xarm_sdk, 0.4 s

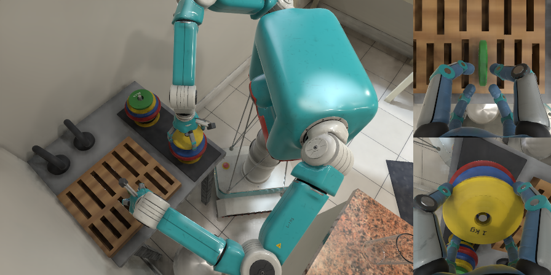R 387 67 891, 0 0 -100, 95 31 0, 104, tips 0 -58 124, 60 0 124, 0 59 124, -57 0 124. L 560 274 852, 34 -37 -87, -11 -93 35, 34, tips 0 24 123, 24 0 123, 0 -24 123, -24 0 123. Base. Camera 382 499 1670, -7 -47 -88, -99 11 2
right.set_servo_cartesian([387.2, 66.8, 891.2, -179.8, 0.2, 107.8])
right.set_gripper_position(698)
right.move_thumb(0.0, -57.9, 123.8)
right.move_index(60.0, 0.0, 124.0)
right.move_middle(0.0, 59.1, 123.9)
right.move_ring(-57.1, 0.0, 123.7)
left.set_servo_cartesian([560.1, 274.4, 852.5, 158.0, -20.7, 1.2])
left.set_gripper_position(232)
left.move_thumb(0.0, 24.0, 122.9)
left.move_index(24.0, 0.0, 123.2)
left.move_middle(0.0, -23.8, 123.0)
left.move_ring(-23.7, 0.0, 122.6)
base.move(0.0, 0.0, 0.0)

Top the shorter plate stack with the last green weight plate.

right.set_servo_cartesian([387.7, 66.2, 870.9, -179.9, 0.2, 107.8])
right.set_gripper_position(598)
right.move_thumb(-1.0, -28.0, 121.7)
right.move_index(17.9, -4.0, 119.0)
right.move_middle(-5.0, 19.1, 118.9)
right.move_ring(-12.1, -4.0, 114.7)
left.set_servo_cartesian([567.2, 265.8, 834.3, 158.1, -20.8, 1.2])
left.set_gripper_position(235)
left.move_thumb(0.0, 23.8, 122.8)
left.move_index(24.3, 0.0, 123.3)
left.move_middle(0.0, -23.7, 122.9)
left.move_ring(-23.3, 0.0, 122.6)
